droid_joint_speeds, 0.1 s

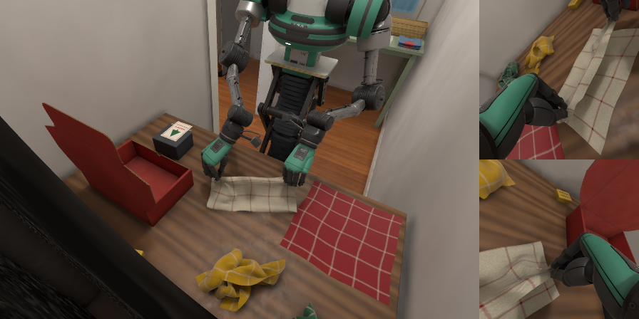R joints 49 -1 -52 50 1 -68 67, 613 -24 79, 1 0 -100, 94 -35 0, 0, tips 14 37 126, 21 50 126, 3 50 126, -13 47 122, -28 49 109. L joints 9 21 -18 101 13 -65 17, 497 190 80, 2 0 -100, -100 10 -2, 0, tips 15 -38 126, 21 -51 126, 2 -49 126, -13 -47 122, -28 -49 109. Torso joints 380. Base. Camera 1049 300 694, -62 -34 -70, -51 86 4

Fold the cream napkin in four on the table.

[-0.11, -0.01, -0.03, 0.07, -0.17, -0.17, 0.30, 1.00, 0.000, 0.000, 0.000, 0.000, 0.000, 0.000, 0.000, 0.000, 0.000, 0.000, 0.000, 0.000, 0.000, 0.000, 0.000, -0.13, 0.01, -0.01, 0.03, -0.06, 0.09, 0.04, 1.00, 0.000, 0.000, 0.000, 0.000, 0.000, 0.000, 0.000, 0.000, 0.000, 0.000, 0.000, 0.000, 0.000, 0.000, 0.000, 0.000, 0.000, 0.000, 0.00]
